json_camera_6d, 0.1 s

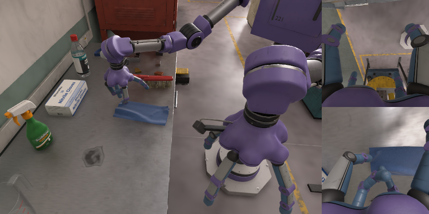R -194 -44 1021, -1 74 68, 51 59 -63, 34, tips 0 -26 178, 140 0 160, 0 27 179, 26 0 113. L 195 158 498, 6 77 64, -58 -49 65, 195, tips 0 110 179, 110 0 179, 0 -110 179, -110 0 179. Camera 702, 1 -74 -67
{"right": {"position": [-0.194, -0.044, 1.021], "rotation": [0.862, -0.335, 0.380, 0.506, 0.586, -0.632], "gripper": 0.034, "thumb": [0.000, -0.026, 0.178], "index": [0.140, 0.000, 0.160], "middle": [0.000, 0.027, 0.179], "ring": [0.026, 0.000, 0.113]}, "left": {"position": [0.195, 0.158, 0.498], "rotation": [-0.810, 0.409, -0.420, -0.583, -0.490, 0.648], "gripper": 0.195, "thumb": [0.000, 0.110, 0.179], "index": [0.110, 0.000, 0.179], "middle": [0.000, -0.110, 0.179], "ring": [-0.110, 0.000, 0.179]}}

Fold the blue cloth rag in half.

{"right": {"position": [-0.196, -0.041, 1.017], "rotation": [0.928, -0.246, 0.281, 0.373, 0.630, -0.681], "gripper": 0.034, "thumb": [0.000, -0.026, 0.178], "index": [0.140, 0.000, 0.160], "middle": [0.000, 0.028, 0.179], "ring": [0.026, 0.000, 0.114]}, "left": {"position": [0.195, 0.158, 0.498], "rotation": [-0.810, 0.409, -0.420, -0.583, -0.490, 0.648], "gripper": 0.195, "thumb": [0.000, 0.110, 0.179], "index": [0.110, 0.000, 0.179], "middle": [0.000, -0.110, 0.179], "ring": [-0.110, 0.000, 0.179]}}
